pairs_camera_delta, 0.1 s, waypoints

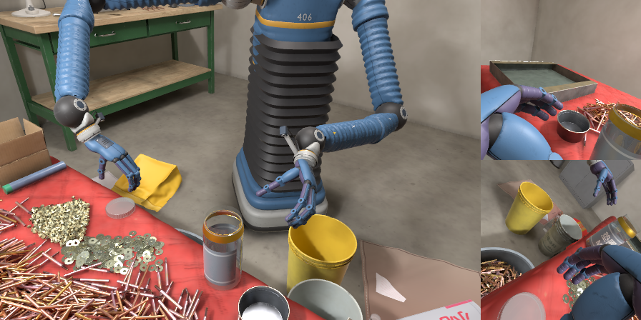R -369 61 998, -3 85 52, 94 20 -27, 105, tips 15 -19 141, 23 101 142, 6 101 142, -10 103 137. L 86 115 835, -73 66 -14, -49 -37 79, 116, tips 15 27 139, 23 -111 142, 6 -111 142, -10 -112 137. Camera 692, 4 -85 -52

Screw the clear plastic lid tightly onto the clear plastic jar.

R: position x=-4 y=+36 z=+12 rotation rx=+0.3 ry=-10.6 rz=-6.4 grip=+1 thumb thumb_x=+0 thumb_y=+0 thumb_z=+0 index index_x=+0 index_y=+0 index_z=+0 middle middle_x=+0 middle_y=+1 middle_z=+0 ring ring_x=+0 ring_y=+0 ring_z=+0 | L: position x=-38 y=+34 z=-17 rotation rx=-5.4 ry=-9.0 rz=+7.8
